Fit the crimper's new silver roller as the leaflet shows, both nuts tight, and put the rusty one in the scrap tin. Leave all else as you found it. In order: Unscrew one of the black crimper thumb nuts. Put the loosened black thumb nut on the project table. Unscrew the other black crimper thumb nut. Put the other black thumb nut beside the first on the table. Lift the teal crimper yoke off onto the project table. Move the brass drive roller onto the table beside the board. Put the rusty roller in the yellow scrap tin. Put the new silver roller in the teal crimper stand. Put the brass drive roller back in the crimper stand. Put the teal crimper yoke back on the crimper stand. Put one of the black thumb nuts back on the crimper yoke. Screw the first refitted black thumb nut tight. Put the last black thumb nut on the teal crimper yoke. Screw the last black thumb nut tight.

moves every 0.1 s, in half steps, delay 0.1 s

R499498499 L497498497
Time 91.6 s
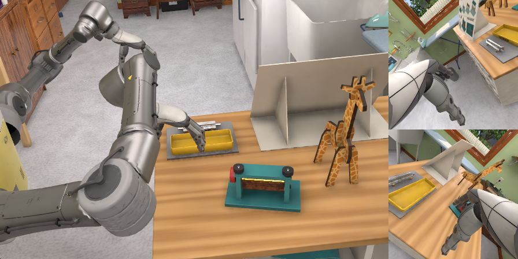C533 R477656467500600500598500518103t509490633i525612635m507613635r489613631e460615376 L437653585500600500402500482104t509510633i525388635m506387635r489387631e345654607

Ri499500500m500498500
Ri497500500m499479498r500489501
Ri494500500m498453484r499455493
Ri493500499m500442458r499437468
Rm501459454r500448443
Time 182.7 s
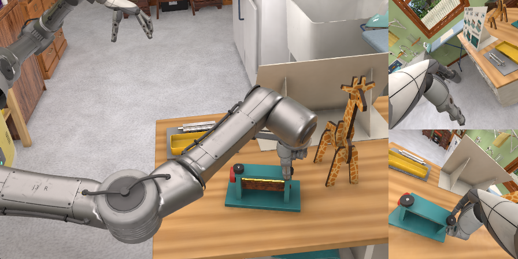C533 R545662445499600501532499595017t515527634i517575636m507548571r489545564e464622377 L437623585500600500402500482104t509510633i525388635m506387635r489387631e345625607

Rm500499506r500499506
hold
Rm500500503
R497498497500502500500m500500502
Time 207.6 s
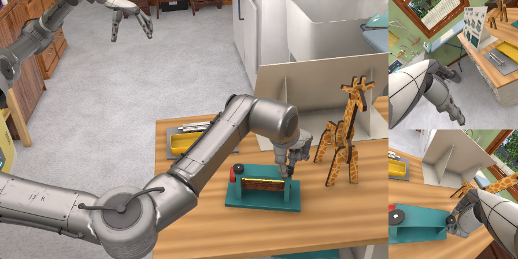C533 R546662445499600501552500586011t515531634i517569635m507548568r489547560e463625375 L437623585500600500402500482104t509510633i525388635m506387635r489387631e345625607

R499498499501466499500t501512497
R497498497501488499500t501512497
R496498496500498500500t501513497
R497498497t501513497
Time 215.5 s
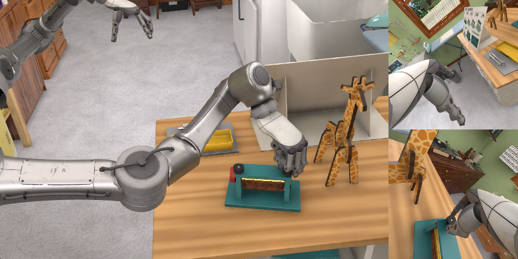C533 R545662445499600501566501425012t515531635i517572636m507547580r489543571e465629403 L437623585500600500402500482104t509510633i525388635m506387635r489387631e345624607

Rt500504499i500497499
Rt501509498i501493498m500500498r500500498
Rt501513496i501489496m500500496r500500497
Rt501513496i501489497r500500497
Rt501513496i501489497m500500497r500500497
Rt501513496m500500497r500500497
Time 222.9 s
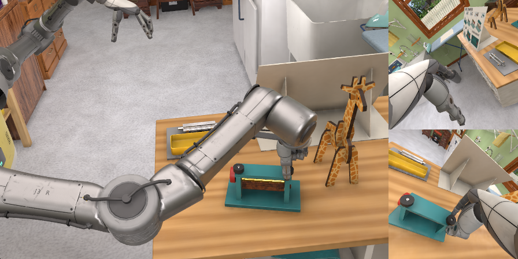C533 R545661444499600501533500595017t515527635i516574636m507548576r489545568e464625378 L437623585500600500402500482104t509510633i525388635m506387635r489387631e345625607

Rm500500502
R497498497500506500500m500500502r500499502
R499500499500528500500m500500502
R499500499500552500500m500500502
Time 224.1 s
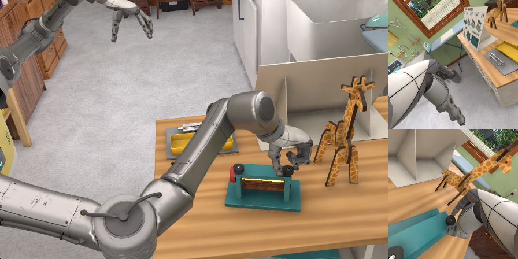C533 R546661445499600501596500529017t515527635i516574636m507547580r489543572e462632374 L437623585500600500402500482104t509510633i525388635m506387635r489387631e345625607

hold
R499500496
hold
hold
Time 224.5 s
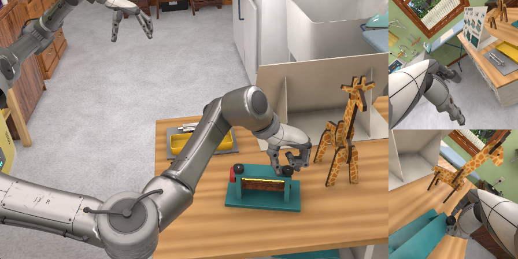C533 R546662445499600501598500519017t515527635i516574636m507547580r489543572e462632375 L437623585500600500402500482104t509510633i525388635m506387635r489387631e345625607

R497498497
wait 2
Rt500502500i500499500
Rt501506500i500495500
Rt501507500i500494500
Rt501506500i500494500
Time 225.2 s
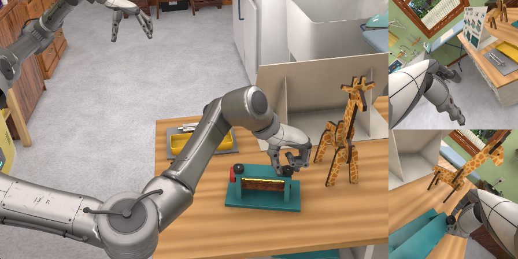C533 R545662445499600501598501519012t515531635i516571636m507547580r489543572e462632375 L437623585500600500402500482104t509510633i525388635m506387635r489387631e345625607

Rt500504499i500497499
Rt501508498i501493498m500500499r500500498
Rt501512496i502488496m500500496r500500497
Rt501513496i502488496r500500497
Rt501513496m500500497r500500497
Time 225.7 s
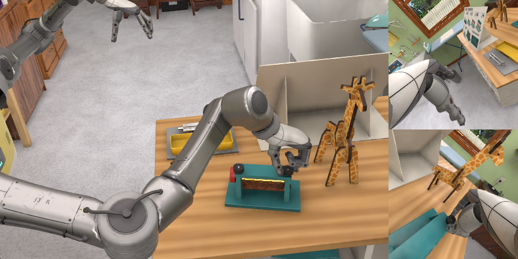C533 R546662444499600501598501519010t515532634i517570635m507547576r489543568e462632375 L437623585500600500402500482104t509510633i525388635m506387635r489387631e345625607

Rt501513497m500500497r500500497
Rt501513497m500500497r500500497
Rt501513496m500500497r500500497
Rt501513496m500500497r500501497
Rt501513496m500500497r500501497
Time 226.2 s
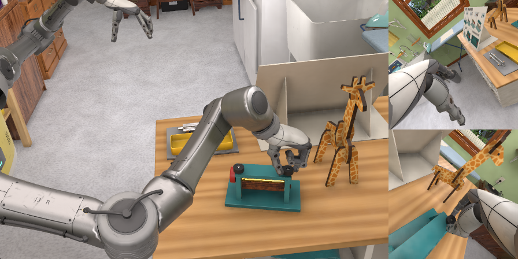C533 R545662444499600501598501519010t515532634i517570635m507547573r489544565e462632375 L437623585500600500402500482104t509510633i525388635m506387635r489387631e345625607

Rt501512497m500500497r500501497
Rt501513497m500501497r500501498
Rt501513497
Rt501513497r500502499
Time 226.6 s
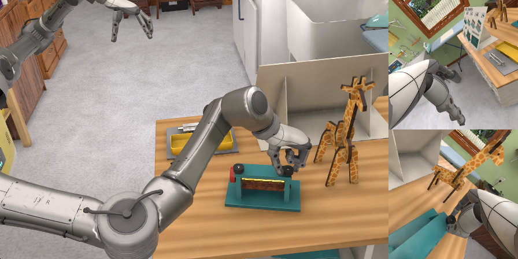C533 R546662444499600501598501519011t515532634i517570635m507548569r489545561e462632375 L437623585500600500402500482104t509510633i525388635m506387635r489387631e345625607

Rt501513496m500501499
R499496499500494500500t501513496
R499496499500472500500t501513496
R497496497500448500500t501512497
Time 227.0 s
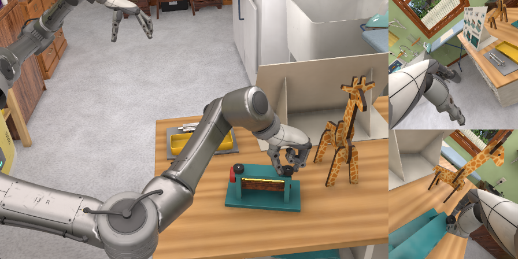C533 R546662445499600500596501527011t515532634i516570635m507549568r489547560e462632374 L437623585500600500402500482104t509510633i525388635m506387635r489387631e345625607

R499498496501438499500t501513497
R499496496501436499500t501512497
R497496497501436499500t501513497
R499496499503436500500t501512497
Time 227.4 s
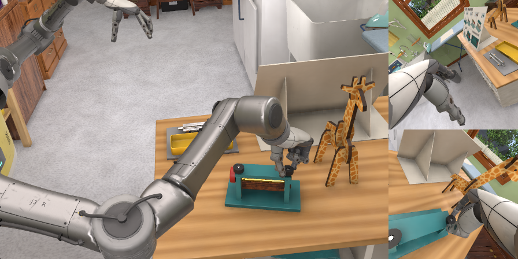C533 R546662445500600500574500567011t515532634i516570635m507549568r489547560e462630371 L437623585500600500402500482104t509510633i525388635m506387635r489387631e345625607

R500496497501436501500
R499496499500436500500
R497496497501444499500t501512497
R497496497503466500500t501512497
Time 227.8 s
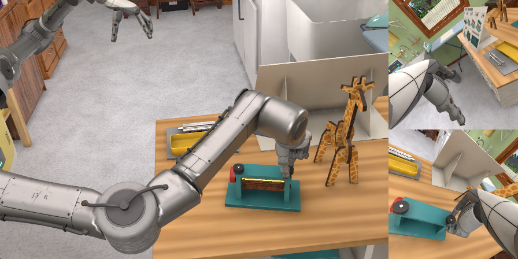C533 R546662445500600500538500592011t515532634i517570635m507549568r489547560e464626377 L437623585500600500402500482104t509510633i525388635m506387635r489387631e345625607

Rt501512497
R497496497500498500500t501512497
Rt501512497
R497498497t501512497
Rt501512497
R497496497t501512497
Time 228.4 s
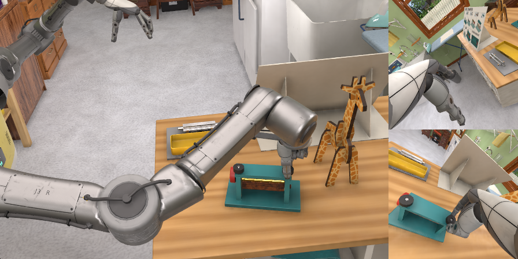C533 R546662445500600501533499594011t515532634i517570635m507549568r489547560e464625379 L437623585500600500402500482104t509510633i525388635m506387635r489387631e345625607

R497494497t501512497
Rt501512497
Rt501512497
R497494497t501512497i502488497
R497492497t501512497
R497498497t501512497
Rt501511497
Rt501511497i501487497
Rt501511497
Rt501511497
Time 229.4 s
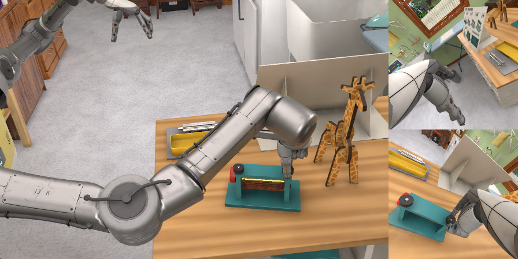C533 R546662444500600501533499594012t515531634i516571636m507549567r489547560e464625379 L437623585500600500402500482104t509510633i525388635m506387635r489387631e345625607

Rt501512497
Rt501512497
Rt501512497
Rt501512497
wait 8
Rt501508498i502491498
Rt500502499i500497499
Rt500499500i500501500
hold
Rt500499500i500501500
R499498499
Rt500497500i500503500
hold
R496498499t500497500i500502500m500500501r500499501
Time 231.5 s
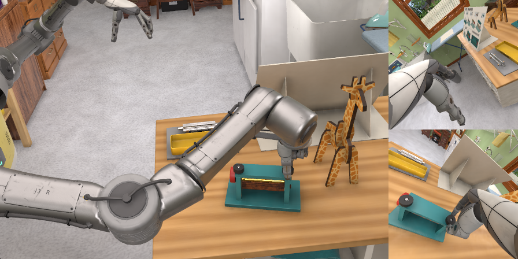C533 R546662445500600501533499594016t515529634i516574636m507549567r489547560e464625379 L437623585500600500402500482104t509510633i525388635m506387635r489387631e345625607

Rm500499506r500498505
Ri500499500m500498508r500499506
Rm500498508r500499506
Rm500500506r500499505
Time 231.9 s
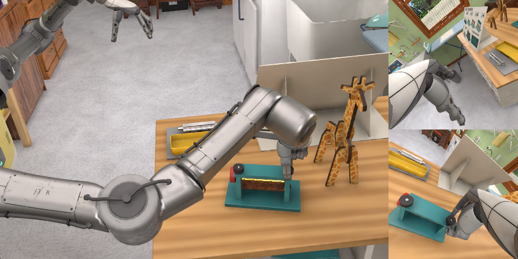C533 R546662445500600501533499594018t515527634i516575636m507547574r489545566e464625379 L437623585500600500402500482104t509510633i525388635m506387635r489387631e345625607

Rm499500504r500498504
Rr500499503
Rt500502500i500496500m500500502
Rt501505500i500494500r500500501
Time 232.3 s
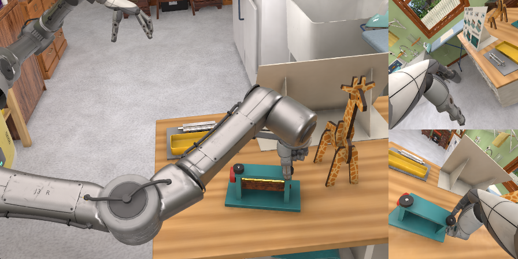C533 R546662445500600501533499594017t515527634i516575636m506546579r489543571e464625379 L437623585500600500402500482104t509510633i525388635m506387635r489387631e345625607

Rt501505500i500493500
Rt501505500
Rt500502500i500495499
Rt500506498i501491497m500500499r500500499
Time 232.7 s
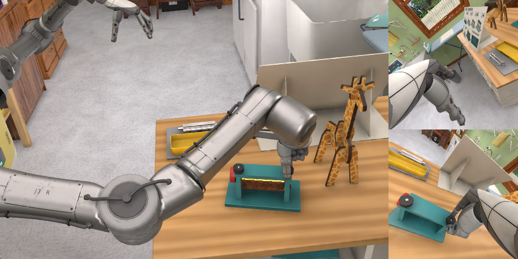C533 R546662445500600501533499594011t515531634i516570636m507547580r489543571e464625379 L437623585500600500402500482104t509510633i525388635m506387635r489387631e345625607

Rt501510497i502487496m500500496r500500497
Rt501511497i502486496
Rt501511497m500500496r500500497
Rt501511497m500500497r500500497
Rt501511497m500500497r500500497
Rt501510497i502487496m500500497r500500497
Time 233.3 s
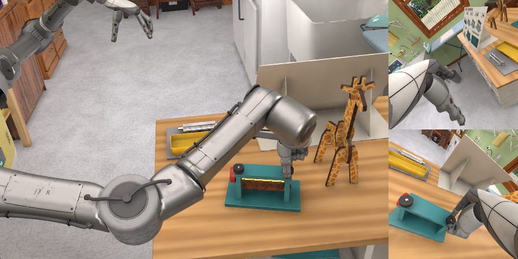C533 R546662445500600501533499594010t515531634i516569636m507547575r489543566e464625379 L437623585500600500402500482104t509510633i525388635m506387635r489387631e345625607

Rt501510497m500500497r500501497
Rt501510497m500500497r500501497
Rt501511498m500500497r500501497
Rt501511498m500501497r500501498
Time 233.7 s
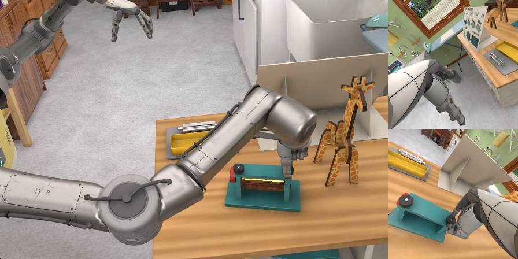C533 R546662445500600501533499594011t515531634i516569636m507547571r489544563e464625379 L437623585500600500402500482104t509510633i525388635m506387635r489387631e345625607

Rt501511498
Rt501511497r500502499
Rt501510497
Rt501510497
hold
R497498497t501510498i502488497
Rt500505499i501494499
Rt500499500i500501500
hold
Rt500499500
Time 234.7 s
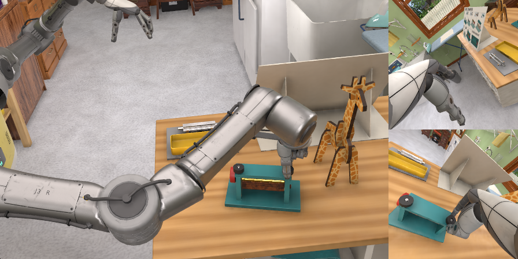C533 R546662445500600501533499594014t515530634i516572636m507548568r489547560e464625379 L437623585500600500402500482104t509510633i525388635m506387635r489387631e345625607

Rt500499500i500500499
Rt500498500i500501500
Rt500497500i500503500
hold
Rt500499500i500502500m500499504r500498503
Rm500499507r500497507
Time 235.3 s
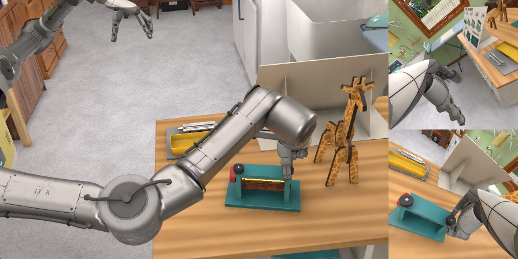C533 R546662445500600501533499594018t515527634i516575636m507548569r489546561e464625379 L437623585500600500402500482104t509510633i525388635m506387635r489387631e345625607

Rm499499508r500497507
Rm499500504r500499506
Rm500500502r500500504
Rm500500502r500500503
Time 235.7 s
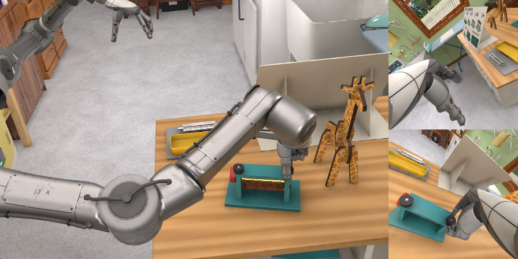C533 R546662445500600501533499594017t515527634i516575636m507547576r489543569e464625379 L437623585500600500402500482104t509510633i525388635m506387635r489387631e345625607

hold
R497498497500516500500m500500502
R497498497500542500500m500500502
R497498497500558500500
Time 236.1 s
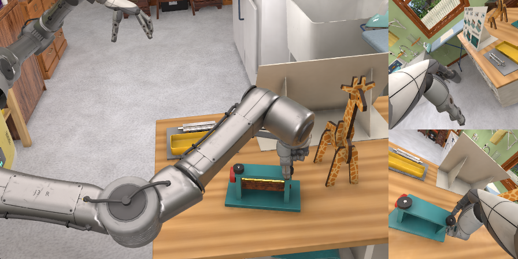C533 R546662445499600500546500589017t515527634i516575636m507546578r489543571e463627375 L437623585500600500402499482104t509510633i525388635m506387635r489387631e345625607

R497498497500562500500m500501502
R499500499500564500500
R497500500500564500500
R497498500500562500500
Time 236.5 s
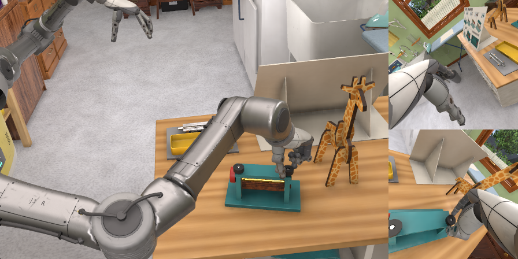C533 R546661445499600500581500559018t515527634i516575636m507547580r489543571e461630371 L437623585500600500402500482104t509510633i525388635m506387635r489387631e345625607

R497500500500562500500
R499500499500564500500
R497500497500564500500
R497500497499564501500
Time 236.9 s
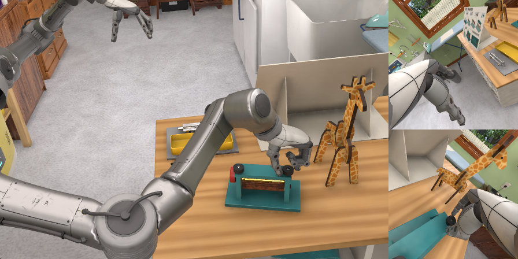C533 R546662445499600502599500517018t515527634i516575636m507547580r489543571e462632375 L437623585500600500402500482104t509510633i525388635m506387635r489387631e345625607

R499500499499564501500
R499498499499562501500
R499498499499562501500
R499498499499564501500
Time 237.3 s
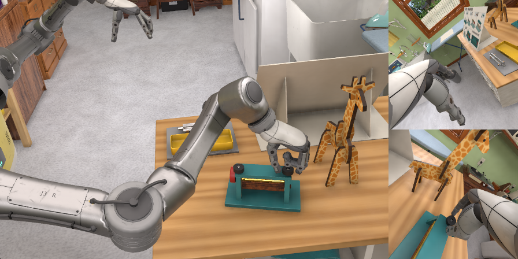C533 R546661445499600502596501471018t515527634i516575636m507547580r489543571e464633386 L437623585500600500402500482104t509510633i525388635m506387635r489387631e345625607

R497500497497564500500
R497498497497564500500
R497498497497564503500
R496500499497548503500
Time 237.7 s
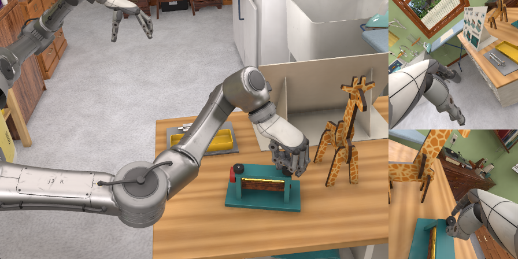C533 R546662444500600502572502431018t515527634i516575636m507547580r489543571e464632401 L437623585500600500402500482104t509510633i525388635m506387635r489387631e345624607

hold
R496498499
R496498496500500500500
hold
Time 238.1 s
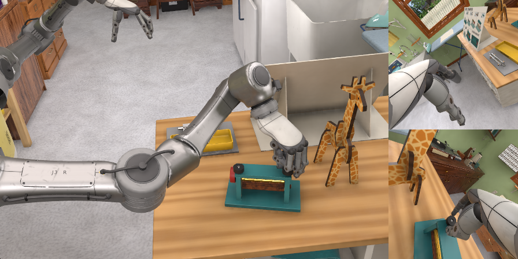C533 R545662445500600501565501424018t515527634i516575636m507547580r489543571e464631405 L437623585500600500402500482104t509510633i525388635m506387635r489387631e345624607

hold
hold
hold
hold
Rt500501500i500497500
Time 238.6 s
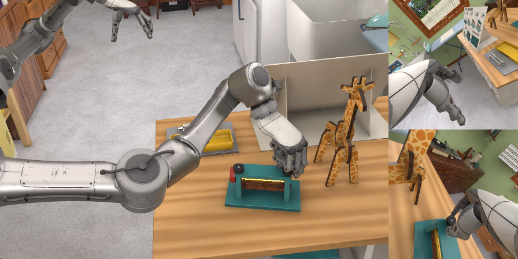C533 R545662445500600501565501424018t515527634i516575636m507547580r489543571e464631405 L437623585500600500402500482104t509510633i525388635m506387635r489387631e345624607

Rt501504500i500494500
Ri500494500
Rt500504500i500494499
Rt499500500i500497499
Rt500504499i501493498m500500499r500500499
Rt501509498i502489497m500500496r500500497
Rt501511497i502487496
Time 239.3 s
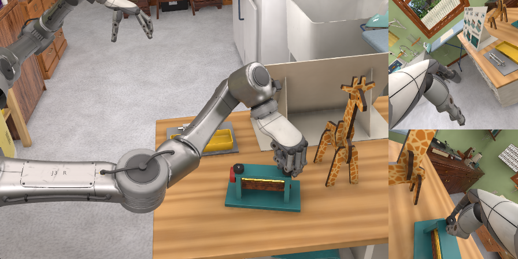C533 R546662445500600501565501424012t515530634i516570635m507547580r489543570e464631404 L437623585500600500402500482104t509510633i525388635m506387635r489387631e345624607

Rt501510498i502488497m500500496r500500497
Rt501510498m500500497r500500497
Rt501510498m500500497r500500497
Rt501510498m500500497r500500497
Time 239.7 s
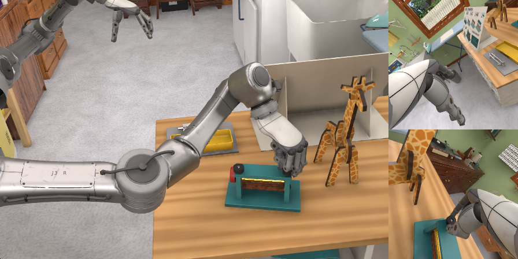C533 R545662445500600501565501424011t515531634i517569635m507547575r489543566e464631404 L437623585500600500402500482104t509510633i525388635m506387635r489387631e345625607

Rt501510497m500500497r500501497
hold
Rt501510497m500500497r500501497
hold
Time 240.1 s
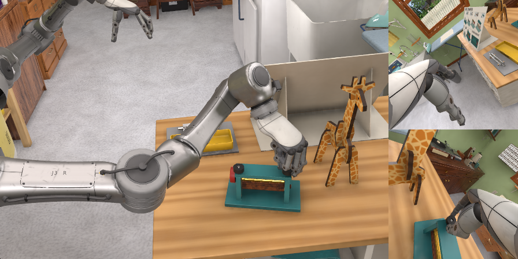C533 R545662445500600501565501424011t515531634i517569636m507548571r489544563e464631404 L437623585500600500402500482104t509510633i525388635m506387635r489387631e345625607

Rt501510498m500501497r500501498
hold
hold
R497498497500498500500t501510497r500501500
R497498497500486500500t501510497
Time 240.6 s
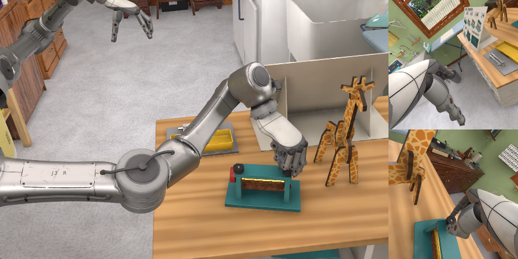C533 R545662445500600501565501424012t515531634i517569636m507548568r489545560e464631404 L437623585500600500402500482104t509510633i525388635m506387635r489387631e345625607

R497498497500474500500t501510497
R497498497500468500500t500510498
R497498497503468500500
R497496497503468500500t500510498
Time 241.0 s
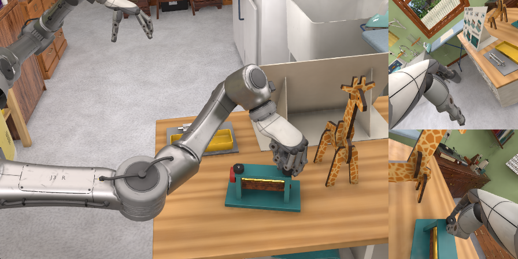C533 R545662444499600500578501438012t515531634i517569636m507548568r489546561e464633397 L437623585500600500402500482104t509510633i525388635m506387635r489387631e345625607

R497496497500468500500t500510497
R497498497500470500500t501510497
R497498497501470499500t501510497
R499498499503468500500t500510498
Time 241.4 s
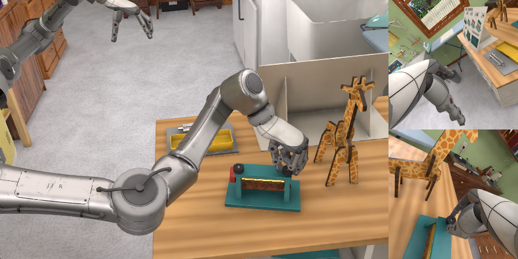C533 R546662445499600501590501457011t515531634i517569636m507548568r489546561e464634390 L437623585500600500402500482104t509510633i525388635m506387635r489387631e345625607

R497498497501468501500t500510498
R497498497500468500500
R497498497501468499500
R497498497501468499500
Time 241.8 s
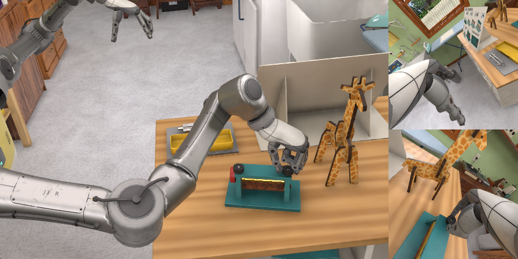C533 R546662445499600500598501479011t515531634i517570636m507548568r489546561e463635384 L437623585500600500402500482104t509510633i525388635m506387635r489387631e345625607

R499498496503470500500
R499498496501470501500t501510497
R497498497500468500500t500510497
R497498497501468499500
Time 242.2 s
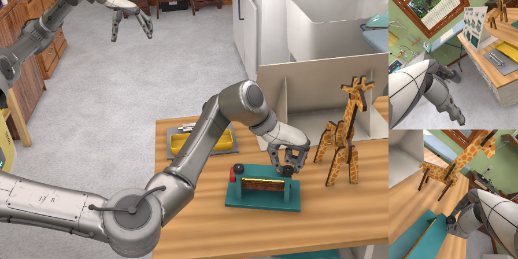C533 R546662445499600501600501502011t515531634i517569636m507548568r489546561e462635379 L437623585500600500402500482104t509510633i525388635m506387635r489387631e345625607

R497496497501472499500
R499496496500482500500t500510498
Rt500510498
Rt500510498
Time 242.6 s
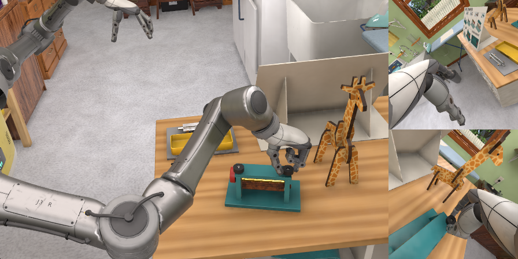C533 R546662445499600500598501519012t515531634i517569636m507548568r489546561e462635377 L437623585500600500402500482104t509510633i525388635m506387635r489387631e345625607

R497498497t500510497
R497498497503496500500t500510497
R497498497503472500500
R497498497500448500500
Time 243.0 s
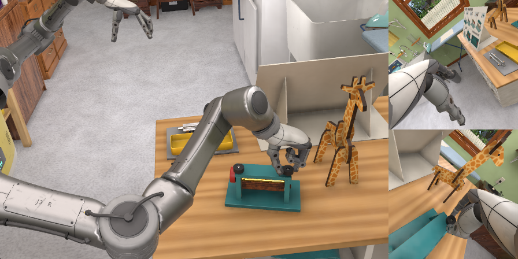C533 R546662445499600501597500522011t515531634i517569636m507548568r489546561e461635375 L437623585500600500402500482104t509510633i525388635m506387635r489387631e345625607

R497498497500438500500
R499496496501436499500
R499496496501436499500
R497498497501436499500
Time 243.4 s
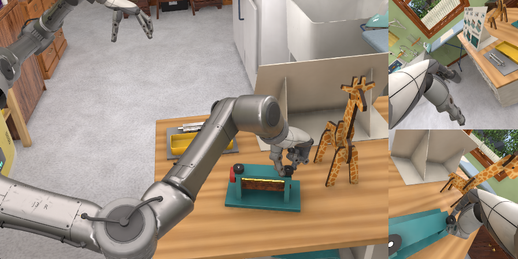C533 R546662445500600500578500562011t515531634i517569636m507548568r489546561e461632373 L437623585500600500402500482104t509510633i525388635m506387635r489387631e345625607

R499496499501436499500
R500496497500436500500
R497498497501442501500
R497496497501464501500
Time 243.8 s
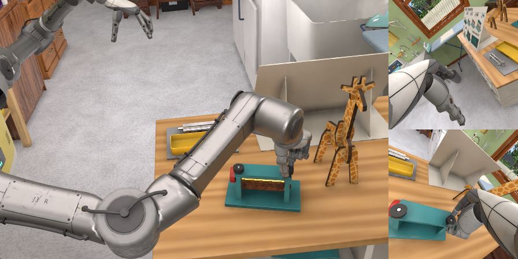C533 R546662445500600500542500591011t515531634i517569636m507548568r489546561e463627378 L437623585500600500402500482104t509510633i525388635m506387635r489387631e345625607

hold
hold
R497498497
R497498497
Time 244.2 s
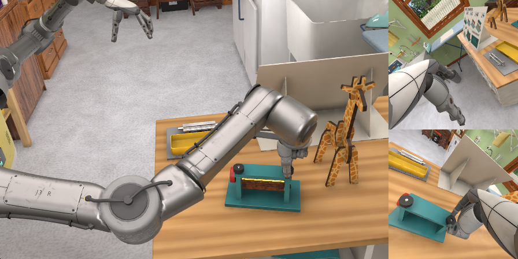C533 R546662445499600501533500594012t515531634i517569636m507548568r489546561e464627380 L437623585500600500402500482104t509510633i525388635m506387635r489387631e345625607

R497496497
hold
hold
R497494497
hold
R497492497
R497498497
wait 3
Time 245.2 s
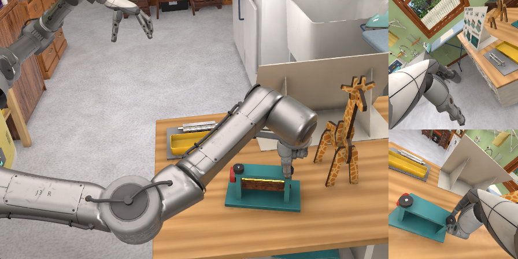C533 R546662445499600501533500594012t515531634i517569636m507548568r489546561e464627380 L437623585500600500402500482104t509510633i525388635m506387635r489387631e345625607

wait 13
R497498497t500505499i500494498
Rt500501500i500499500
Rt500499500i500501500
hold
Rt500499500i500501500
Rt500499500
Rt499497500i500502500
hold
Rt500499500i500502500m500499502r500499502
Ri500502500m500499506r500498505
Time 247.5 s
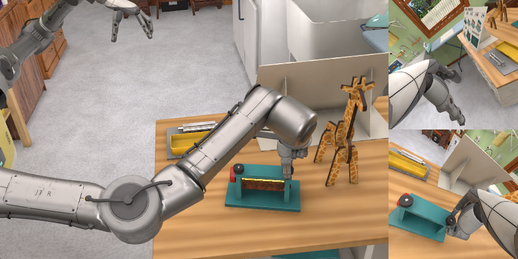C533 R546662445499600501533500594018t515527634i517573636m507548568r489546561e464626380 L437623585500600500402500482104t509510633i525388635m506387635r489387631e345625607

Rm500500506r500499506
Rm499500507r500499506
Rm499500503r500499505
Rm500500502r500499504
